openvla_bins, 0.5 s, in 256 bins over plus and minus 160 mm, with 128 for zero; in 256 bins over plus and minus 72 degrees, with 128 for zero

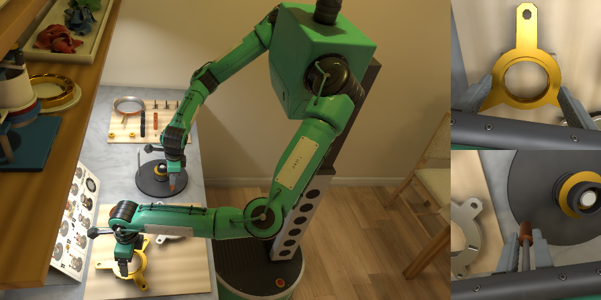R -203 113 1259, -14 75 65, -15 -66 73, 19. L -300 336 1018, -15 75 65, 2 -65 76, 92. Base. Camera 1015, 14 -75 -65

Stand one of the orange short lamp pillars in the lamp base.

128 128 128 128 128 128 84 128 128 128 128 128 128 214 128 128 128
